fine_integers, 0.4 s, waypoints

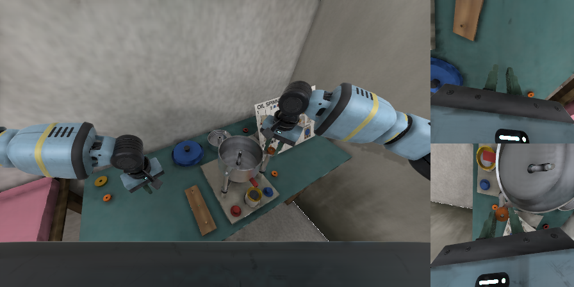R 488 -208 228, 1 0 -100, 60 80 1, 27. L 382 229 133, 0 0 -100, -63 78 1, 18. Base. Camera 146 0 633, 67 0 -74, 0 -100 0
48802,-20833,22803,9818,29726,39,2709,38195,22878,13254,10515,-29580,-72,1821,0,0,0

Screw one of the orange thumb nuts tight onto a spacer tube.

48698,-20937,22594,20893,23389,134,0,38188,22853,13281,10516,-29585,-74,1821,11,-14,0
